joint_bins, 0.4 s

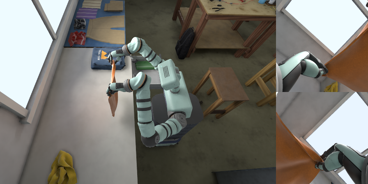R joints 134 56 -50 91 116 -131 105, 536 -100 1279, 38 1 -93, 93 1 38, 1, tips 13 30 105, 18 42 105, 5 46 107. L joints 132 60 -49 94 115 -130 103, 537 126 1281, 41 0 -91, -91 0 -41, 0, tips 10 -39 103, 17 -34 102, 2 -41 107. Torso joints 131. Base. Camera 456 526 1932, -9 -53 -85, -100 7 6

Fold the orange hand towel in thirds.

130 129 127 130 130 127 130 0 128 128 128 128 128 128 128 128 128 130 129 127 130 130 127 130 1 128 128 128 128 128 128 128 128 128 128 123 128 128
